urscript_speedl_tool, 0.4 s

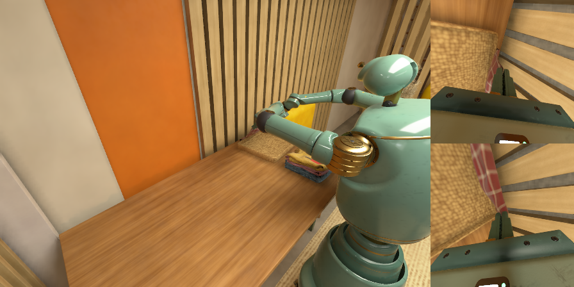R 335 550 1269, -56 69 46, -49 -72 48, 2. L 210 549 1139, -47 69 55, -50 -72 49, 3. Base. Camera 1477, -3 50 87, 100 6 0

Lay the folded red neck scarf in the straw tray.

speedl(in_tool([0.001, -0.092, -0.010, 0.28, 0.01, 0.03]), a=5) # right
rq_move(255) # right
speedl(in_tool([-0.001, -0.094, -0.013, 0.30, -0.01, -0.03]), a=5) # left
rq_move(254) # left
set_base([0.000, 0.000, 0.000])
